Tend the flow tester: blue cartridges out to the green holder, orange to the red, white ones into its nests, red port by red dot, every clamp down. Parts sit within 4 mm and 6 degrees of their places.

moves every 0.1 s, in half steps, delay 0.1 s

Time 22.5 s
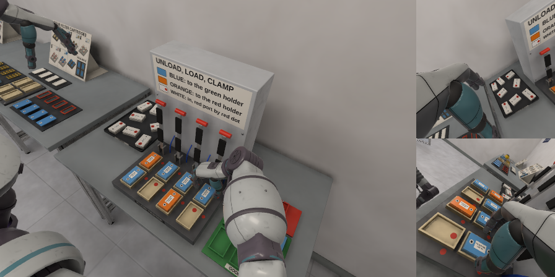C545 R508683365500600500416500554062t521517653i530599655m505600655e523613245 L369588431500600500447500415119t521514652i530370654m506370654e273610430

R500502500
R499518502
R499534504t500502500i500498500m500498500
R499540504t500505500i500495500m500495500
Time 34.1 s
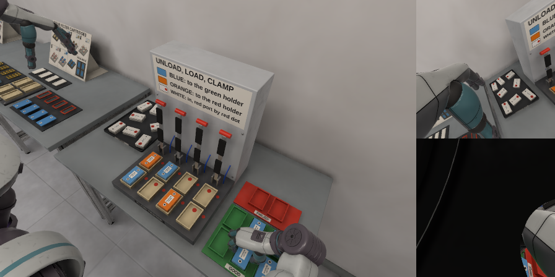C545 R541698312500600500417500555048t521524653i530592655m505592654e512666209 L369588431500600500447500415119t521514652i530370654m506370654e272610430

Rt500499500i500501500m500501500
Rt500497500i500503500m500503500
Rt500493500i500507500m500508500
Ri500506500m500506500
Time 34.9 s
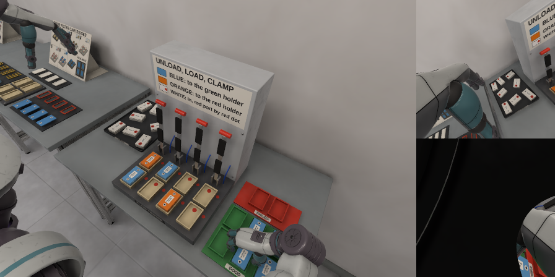C545 R541698312500600500417500555062t521517653i530599655m505599654e512666208 L369588431500600500447500415119t521514652i530370654m506370654e273610430

R491460512
R474458528
R452462550
R434468571
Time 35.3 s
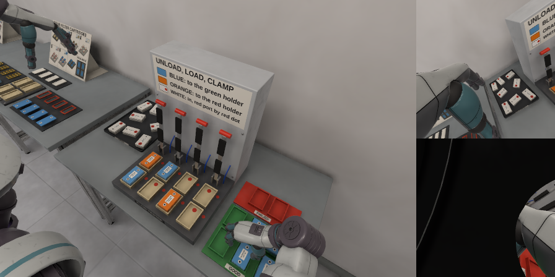C545 R538690316500600500416500555062t521517653i530599655m505599654e513662210 L369588431500600500447500415119t521514652i530370654m506370654e273610430

R419470586502500501500
R412472592
R410476593
R407484595
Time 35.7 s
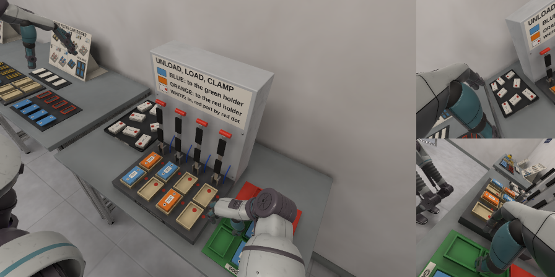C545 R522684333501600499416501555062t521517653i530599655m505600654e517647215 L369588431500600500447500415119t521514652i530370654m506370654e273610430

R409490595
R412494592
R415490591e510412579
R414486593e507416586
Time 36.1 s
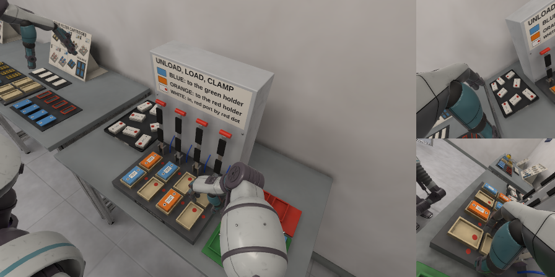C545 R504682352501600499416501555062t521517653i530599655m505600654e520623229 L369588431500600500447500415119t521514652i530370654m506370654e273610430

R411484596e504422598
R408488597e500428603
R408492597504498501500e496434608
R414494599
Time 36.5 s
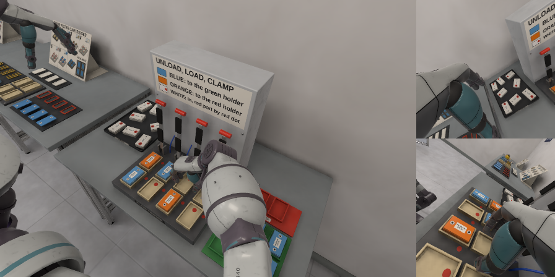C545 R486679371501600499416501555062t521517653i530599655m505600654e521605248 L369588431500600500447500415119t521514652i530370654m506370654e273610430

R420498595
R427502587
R441510567e497496578
R459520544e506516552
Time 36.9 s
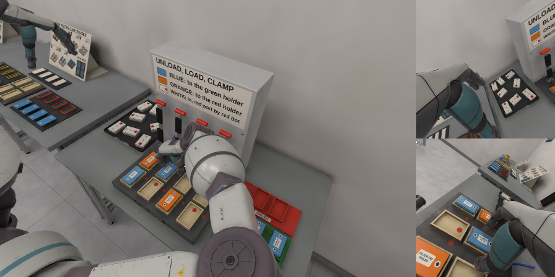C545 R470679389501600499416501554062t521517653i530599655m505600654e519594271 L369588431500600500447500415119t521514652i530370654m506370654e272610430

R479522520
hold
R499502502
hold
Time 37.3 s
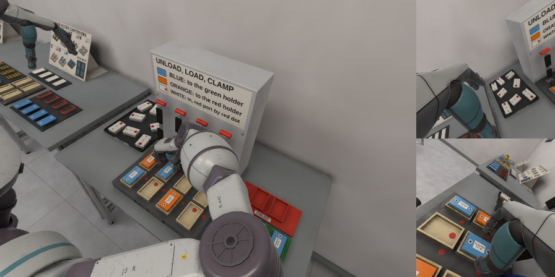C545 R466682393500600500416500554062t521517653i530599655m505600654e519596279 L369588431500600500447500415119t521514652i530370654m506370654e273610430

R499500502500500500500
R500502500
R499518497
R498534495t500503500i500498500m500498500
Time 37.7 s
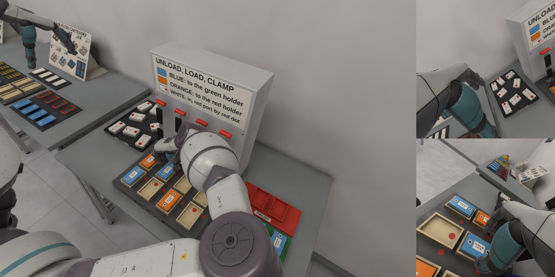C545 R465683393500600500416500554062t521517653i530599655m505600654e519596279 L369588431500600500447500415119t521514652i530370654m506370654e272610430

R497540497t500507500i500495500m500495500
R498530499t500510500i500492500m500492500
R498518499t500511500i500490500m500490500
Rt501500500i500499500m501500500
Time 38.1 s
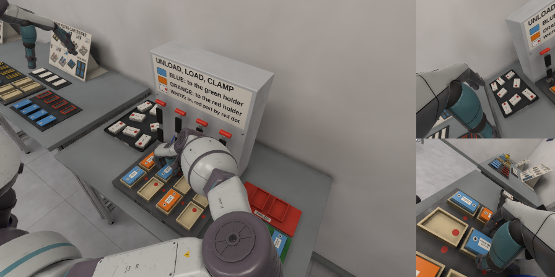C545 R465690392500600500416500554049t521524653i530593655m505593654e520599280 L369588431500600500447500415119t521514652i530370654m506370654e272610430

Rt501505499i500497499m501499499
R501500498t501512498i500493499m500498499
R502486501t501517497i500490498m500495499
R501470503t501515497i500490498
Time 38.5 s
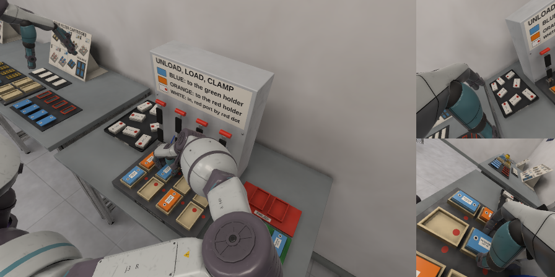C545 R465690392500600500416500554046t522526653i530592655m506593654e520599280 L369588431500600500447500415119t521514652i530370654m506370654e272610430

R499452502t501516497i500487498m500493499
R497450501
R499464502
R500486500t501517497
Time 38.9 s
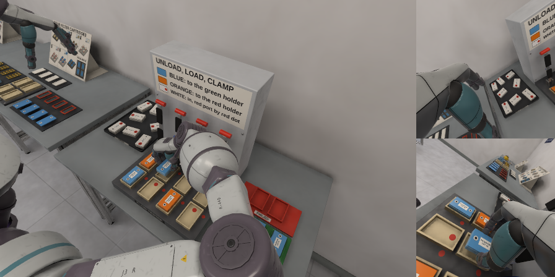C545 R465681393500600500416500554045t521526653i530591655m506592655e519597278 L369588431500600500447500415119t521514652i530370654m506370654e273610430

hold
hold
hold
R515490489500502500500
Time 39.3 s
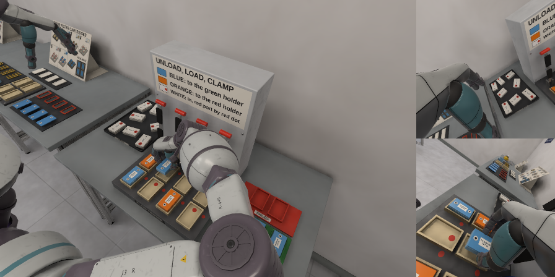C545 R465680393500600500416500554045t521526653i530591655m506592655e519596278 L369588431500600500447500415119t521514652i530370654m506370654e272610430

R534482475
R563484454500504500500e509518433
R589494438e511530416
R608500428
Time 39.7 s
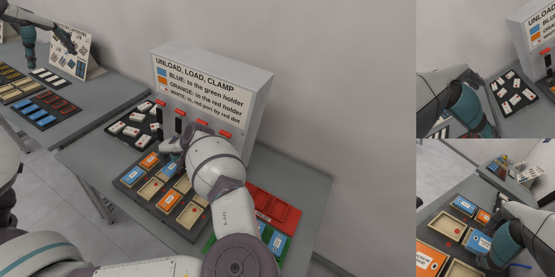C545 R474678386500600500417500556045t521526653i530591655m506592655e520598270 L369588431500600500447500415119t521514652i530370654m506370654e272610430

R615504427
R615504427
R612506428
R611510430
